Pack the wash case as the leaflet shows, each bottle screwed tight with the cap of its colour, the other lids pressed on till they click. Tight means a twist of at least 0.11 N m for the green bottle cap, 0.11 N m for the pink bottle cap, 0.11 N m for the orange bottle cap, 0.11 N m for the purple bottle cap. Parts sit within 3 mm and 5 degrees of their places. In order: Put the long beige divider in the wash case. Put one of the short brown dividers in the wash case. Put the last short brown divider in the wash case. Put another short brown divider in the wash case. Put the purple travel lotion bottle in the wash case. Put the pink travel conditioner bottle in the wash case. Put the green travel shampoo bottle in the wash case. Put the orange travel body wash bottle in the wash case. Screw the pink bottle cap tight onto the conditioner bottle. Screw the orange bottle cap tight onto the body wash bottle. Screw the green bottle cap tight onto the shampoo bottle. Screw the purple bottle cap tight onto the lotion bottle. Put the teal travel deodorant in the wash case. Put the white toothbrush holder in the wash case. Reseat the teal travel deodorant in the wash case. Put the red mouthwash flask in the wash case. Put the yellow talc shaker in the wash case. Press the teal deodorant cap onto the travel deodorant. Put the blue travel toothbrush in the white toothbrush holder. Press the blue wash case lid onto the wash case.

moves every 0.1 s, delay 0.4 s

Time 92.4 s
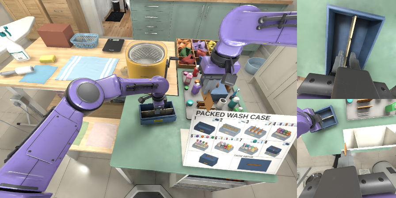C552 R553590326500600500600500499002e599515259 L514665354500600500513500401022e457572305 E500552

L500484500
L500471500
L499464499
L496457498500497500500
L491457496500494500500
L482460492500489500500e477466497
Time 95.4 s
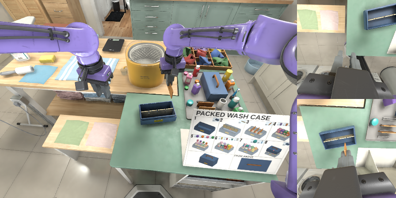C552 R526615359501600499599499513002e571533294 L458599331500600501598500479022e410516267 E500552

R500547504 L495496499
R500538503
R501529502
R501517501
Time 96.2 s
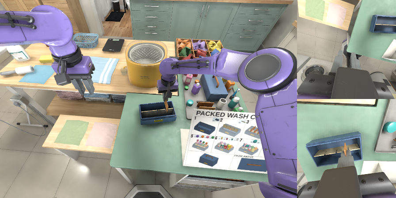C552 R525647361501600499599499512002e566549302 L448591327500600500600500500022e406513257 E500552

hold
R500501500
R500502499
R501504498
R502506498
R502506498
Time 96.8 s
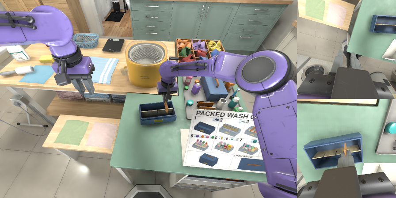C552 R525649361501600500599499513002e566550303 L448591327500600500600500500022e406513257 E500552

R502505498
hold
hold
R500500500
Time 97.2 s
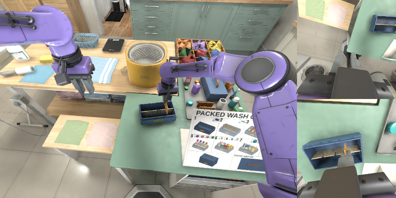C552 R526651361500600500599500513002e566550303 L448591327500600500600500500022e406513257 E500552

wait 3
R500501501
R500502501
R500503501
R500505500
R500506500
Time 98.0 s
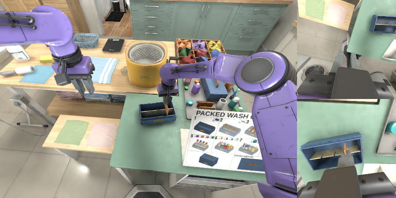C552 R526652361501600500599500512002e566551303 L448591327500600500600500500022e406513257 E500552

R500507500
R499507500
R499508500
R500508500
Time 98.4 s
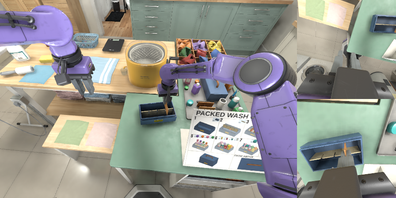C552 R526653361501600500599500513002e566552303 L448591327500600500600500500022e406513257 E500552

R500507500
R500507500
R500507499
R500507500
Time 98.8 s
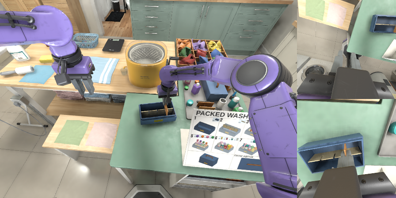C552 R526655361501600500599499513002e565553304 L448591327500600500600500500022e406513257 E500552

R500506500
R500506500
R500507499
R500507499
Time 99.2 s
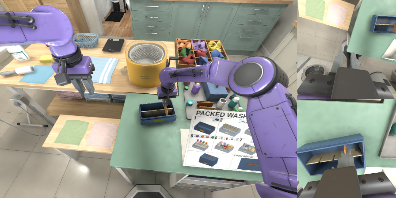C552 R526658361501600500599499512002e564555304 L448591327500600500600500500022e406513257 E500552

R500507500
R500507500
R501507500
R501507500
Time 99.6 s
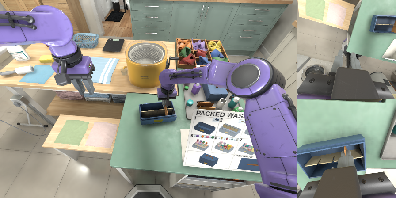C552 R526660361500600500599500512002e564556305 L448591327500600500600500500022e406513257 E500552

R500506500
R500507499
R500507499
R500507500e503507501
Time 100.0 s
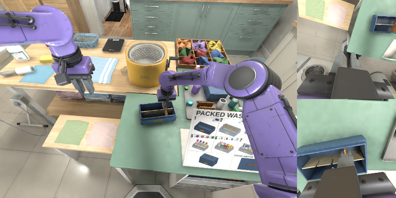C552 R526663361501600500599500513002e563558305 L448591327500600500600500500022e406513257 E500552

R500506500
R500506500
R499505500
R499505500
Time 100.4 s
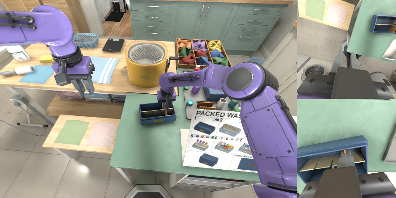C552 R526665361501600500599500512002e563559305 L448591327500600500600500500022e406513257 E500552

R500500500
hold
R500500500
hold
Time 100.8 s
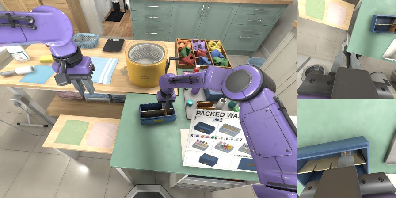C552 R526667361501600499599499512002e564562306 L448591327500600500600500500022e406513257 E500552

hold
hold
R499500500500500501520
hold
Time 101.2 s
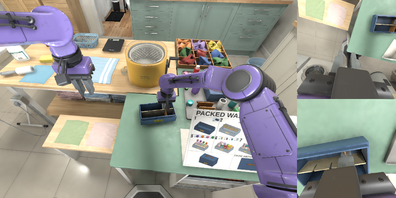C552 R526667361501600499599500512002e564561306 L448591327500600500600500500022e406513257 E500552

hold
hold
hold
hold
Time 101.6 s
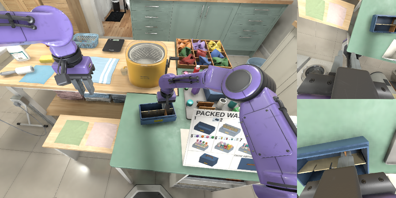C552 R526667361500600500599500513007e564561306 L448591327500600500600500500022e406513257 E500552

R500493500
R500484501
R500473501
R500464500
R500456499
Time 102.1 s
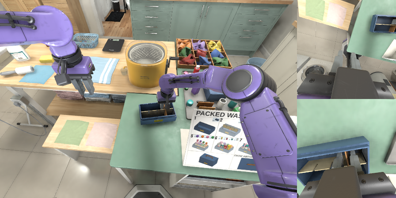C552 R525667361500600500599500512022e564561306 L448591327500600500600500500022e406513257 E500552

R500451499
R500447498e509470489
R501446497e510470488
R501445495e510470486
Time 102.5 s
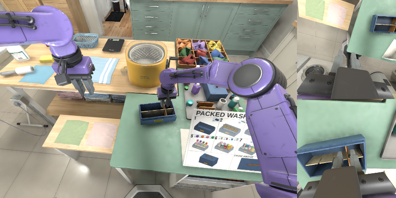C552 R525657361500600500599500513022e565556305 L448591327500600500600500500022e406513257 E500552

R500445493e509470485
R500445492e508472484
R500445492e507474484
R501446493e506476483
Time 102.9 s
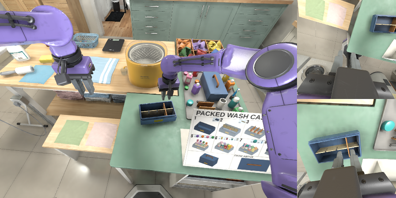C552 R526639360499600500599501512022e568545301 L448591327500600500600500500022e406513257 E500552

R502448492e506477483
R505452490e508478483
R509456486499501499500e511479481
R517465478500502499500
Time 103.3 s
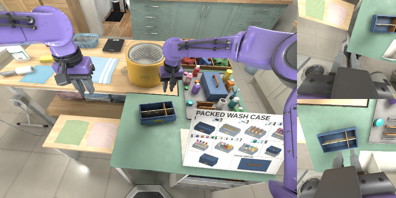C552 R526621358500600500599500512022e571535295 L448591327500600500600500500022e406513257 E500552

R525473471500504499500
R532479465500505500500
R535482464499505500500
R536483463499505500500
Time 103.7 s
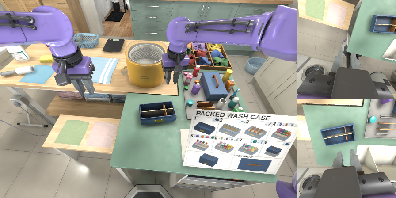C552 R528604354500600500599500512022e574527289 L448591327500600500600500500022e406513257 E500552

R535485464499505499500e532489464
R533486465499505499500e531492465
R530487468499504499500
R525489474499504499500
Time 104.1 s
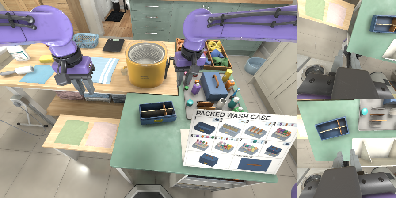C552 R538597343500600501600500507022e584519278 L448591327500600500600500500022e406513257 E500552

R519492480
R512496488
hold
hold
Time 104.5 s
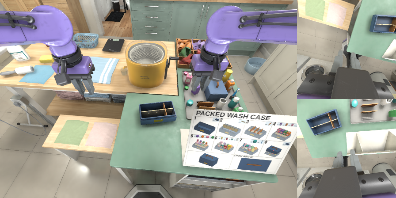C552 R549592331500600501600500501022e594516266 L448591327500600500600500500022e406513257 E500552

hold
hold
hold
B500500499
